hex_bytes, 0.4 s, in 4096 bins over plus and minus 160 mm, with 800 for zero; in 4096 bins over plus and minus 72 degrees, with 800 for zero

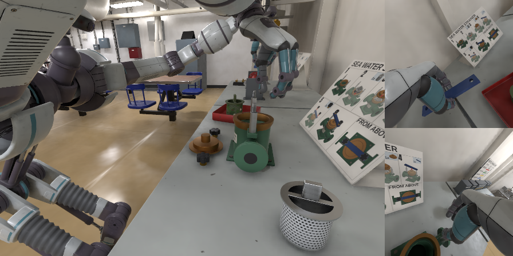R 192 96 481, 1 100 1, 35 1 -94, 34, tips 21 31 153, 29 85 155, 6 85 155. L 357 81 1051, 0 100 0, -85 0 53, 23, tips 22 -36 153, 31 -79 154, 5 -79 154. Camera 323, -2 38 93, 100 4 0

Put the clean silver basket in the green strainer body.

67EC7D8CA7FE7FE98EB658008008008008008008008008008017FD800800800800EFC7F28008018008008007FF7FD80C
